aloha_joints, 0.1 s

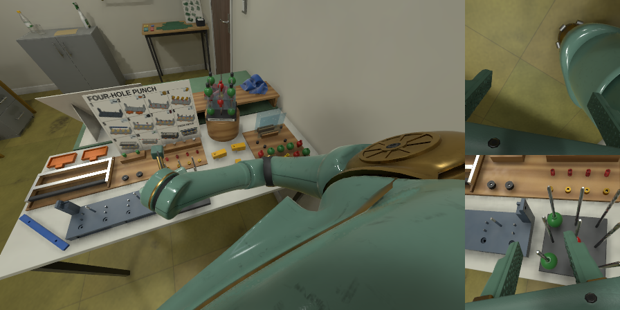R joints 41 15 -66 124 54 -140 -58, 423 -37 991, 67 -1 -74, -2 -100 -1, 48. L joints -47 53 -14 126 39 -71 62, 97 336 749, 0 0 -100, 0 -100 0, 110. Torso joints 387. Base. Head -38 51. Camera 109 -46 1418, 49 -39 -78, -62 -79 0
[-0.820, 0.924, -0.241, 2.192, 0.684, -1.232, 1.076, 1.00, 0.718, 0.257, -1.151, 2.163, 0.944, -2.436, -1.015, 0.44, 0.387, 0.000, 0.000, 0.000, -0.666, 0.892]

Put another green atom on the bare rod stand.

[-0.820, 0.924, -0.241, 2.193, 0.684, -1.233, 1.077, 1.00, 0.592, 0.300, -1.041, 2.267, 0.981, -2.628, -0.908, 0.47, 0.387, 0.000, 0.000, 0.000, -0.664, 0.892]
